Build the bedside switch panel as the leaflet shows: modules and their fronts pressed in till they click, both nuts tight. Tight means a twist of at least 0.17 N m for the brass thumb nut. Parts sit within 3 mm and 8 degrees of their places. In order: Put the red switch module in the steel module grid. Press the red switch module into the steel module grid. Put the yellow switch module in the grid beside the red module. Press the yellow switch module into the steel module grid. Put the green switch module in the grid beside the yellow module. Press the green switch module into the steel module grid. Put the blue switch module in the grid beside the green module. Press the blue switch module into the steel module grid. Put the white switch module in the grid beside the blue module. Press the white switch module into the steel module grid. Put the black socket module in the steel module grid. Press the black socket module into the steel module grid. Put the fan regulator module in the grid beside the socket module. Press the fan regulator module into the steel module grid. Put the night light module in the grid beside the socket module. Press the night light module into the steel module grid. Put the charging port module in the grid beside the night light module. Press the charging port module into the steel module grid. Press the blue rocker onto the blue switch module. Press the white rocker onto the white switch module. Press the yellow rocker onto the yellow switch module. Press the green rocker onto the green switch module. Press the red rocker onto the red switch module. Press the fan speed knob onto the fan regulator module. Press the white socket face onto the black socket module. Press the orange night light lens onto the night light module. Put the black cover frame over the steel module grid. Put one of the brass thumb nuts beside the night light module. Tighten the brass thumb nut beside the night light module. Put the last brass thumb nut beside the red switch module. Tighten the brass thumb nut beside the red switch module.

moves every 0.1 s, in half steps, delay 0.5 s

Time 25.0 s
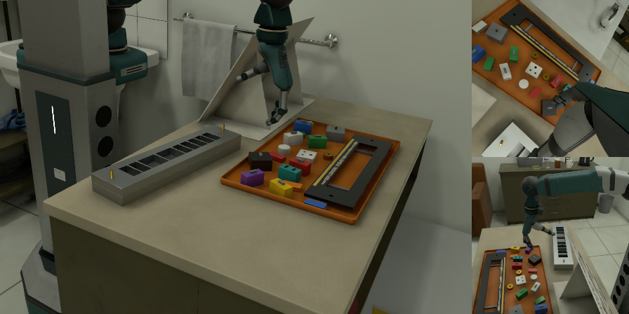C525 R520583496451580534566560455096t515488623i521606624m504606625e462519552

R491500490 B499500503
R492500492500502500500 B500500503
R496500494500502500500
hold
R504500506 B499500500
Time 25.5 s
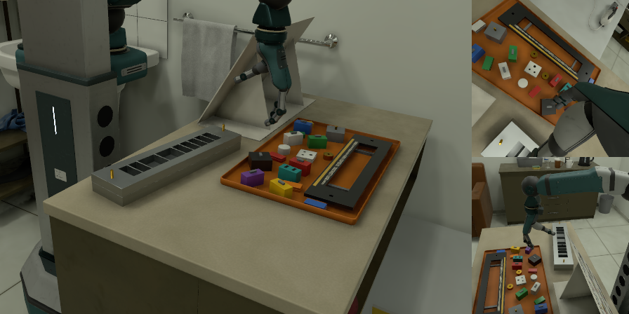C525 R519583496451580534565560454096t515488623i521606624m504606625e462519552

R505500509 B498500500
R505500509 B496500500
R505500509 B495500499
R506500511 B494500499
R507498514 B492500500
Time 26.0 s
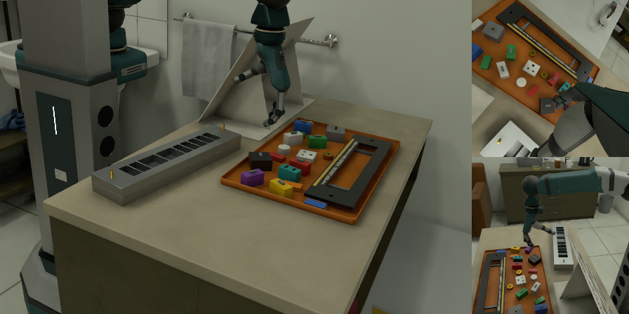C525 R518583495451580535565560453096t515488623i521606624m504606625e461520551

R509498515 B491500500
R508500517 B490500500
R511500520 B489500500
R512500523 B487500500
R512500523 B486500500
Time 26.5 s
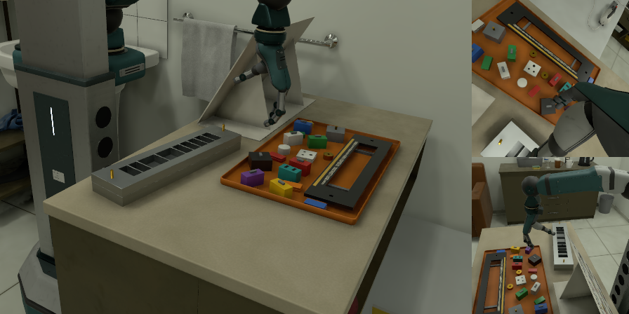C525 R519584496451580535565560453096t515488623i521606624m504606625e461519551

R513500525 B485500500
R515498526 B485500500
R514500528 B484500500
R514500528 B484500500
R516500529 B483500500
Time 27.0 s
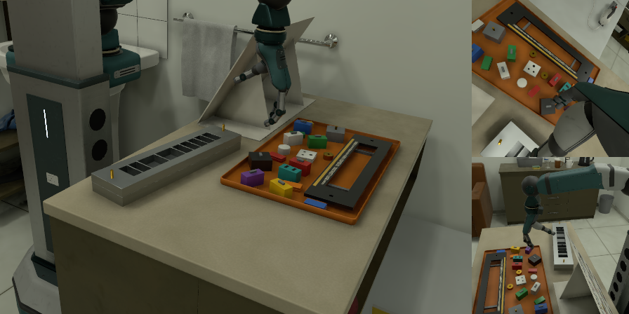C525 R519583495451580535565560453096t515488623i521606624m504606625e459517549

R516500529 B483500500
R516500529 B483500500
R514500528 B483500500
R516498529 B483500500
R514498528 B483500499
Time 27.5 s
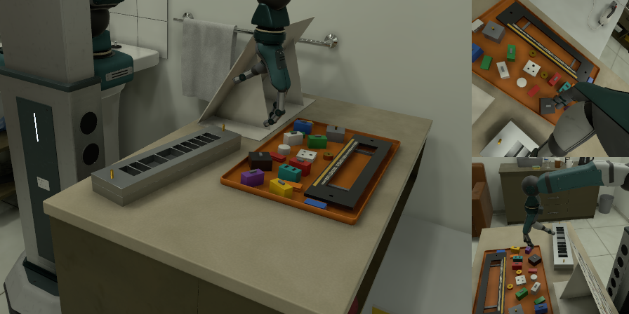C525 R518583495451580535565560453096t515488623i521606624m504606625e456514545

R514500528 B484500499
R514500528 B485500500
R513500525 B486500500
R512500523 B486500500
R511500520 B487500500
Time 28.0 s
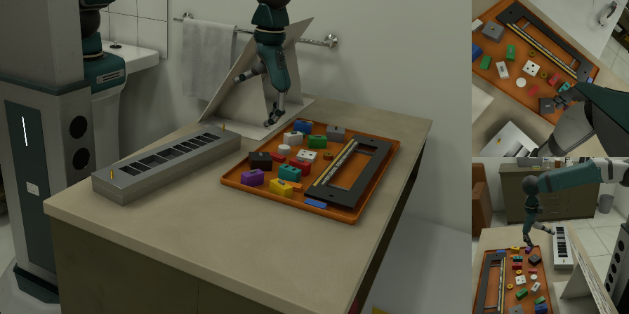C525 R518583495451580535565560453096t515488623i521606624m504606625e453512541

R511500520 B488500500
R509500519 B490500500
R508500517 B491500500
R508500512 B492500500
R507498509 B493500500
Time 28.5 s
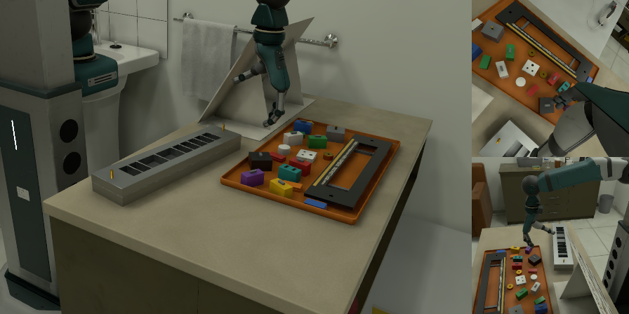C525 R518583494451580535565560453096t515488623i521606624m504606625e450511537

R503498508 B495500500
R501500507 B497500500
R502500505
hold
hold
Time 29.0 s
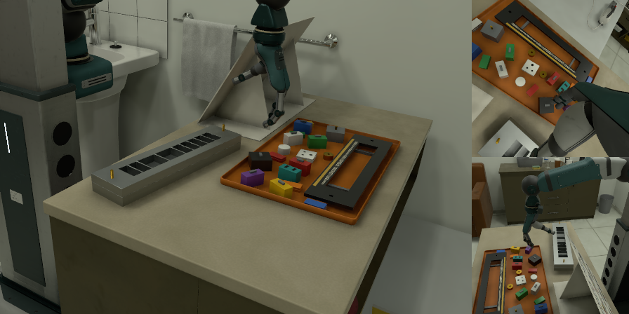C525 R518583494451580535565560453096t515488623i521606624m504606625e449510534

hold
hold
Ri498500500m500488501
Ri496500500m500457488
Ri495500500m501442464
Rm502458455
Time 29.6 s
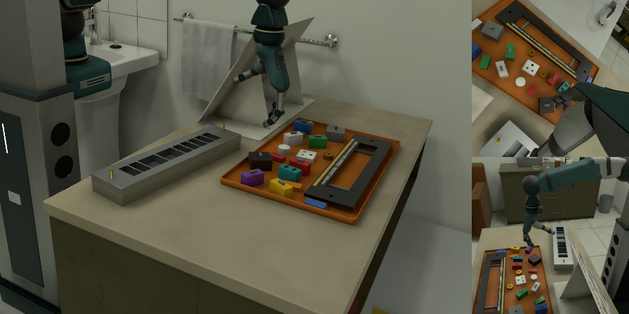C525 R518583494451580535565560453096t515488623i521606624m504606625e448510534

Ri498500500m502482467
hold
Rm500498493
Rm500499495
R502500501t500510501i500490501
R505502498499500497500t500512501i500489501
